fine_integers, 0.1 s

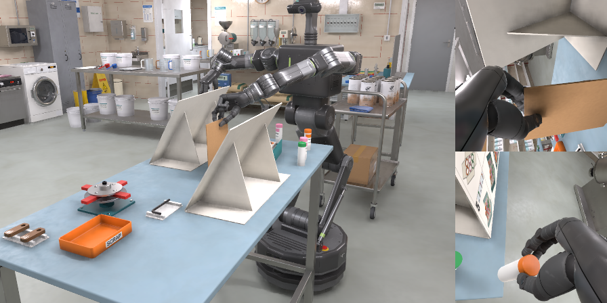R 388 -327 1042, 0 0 -100, 98 -18 0, 23, tips 15 28 124, 24 65 125, 6 66 126, -10 43 56, -22 42 51. L 786 91 1050, 79 7 -61, -15 98 -8, 0, tips 15 -40 124, 25 -51 126, 6 -52 125, -10 -42 56, -22 -41 51. Base. Camera 1825 1023 1380, -72 -62 -30, -65 76 -1
38752,-32719,104186,-24094,-20115,8,2290,1543,2761,12419,2419,6454,12524,628,6649,12551,-977,4302,5556,-2188,4198,5097,78565,9086,104989,-2156,22162,-52,0,1522,-3971,12414,2495,-5090,12593,567,-5241,12507,-955,-4165,5623,-2156,-4134,5092,0,0,0

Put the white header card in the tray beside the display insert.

38724,-32714,104211,-24091,-20113,-14,812,1609,4451,11923,2307,5829,12348,592,5640,12204,-994,4243,5607,-2155,4199,5104,78567,9142,106444,-2150,22170,-51,0,1786,-6257,11454,2065,-3925,12097,514,-4287,12022,-1010,-4218,5582,-2113,-4091,5167,-2,-15,-2
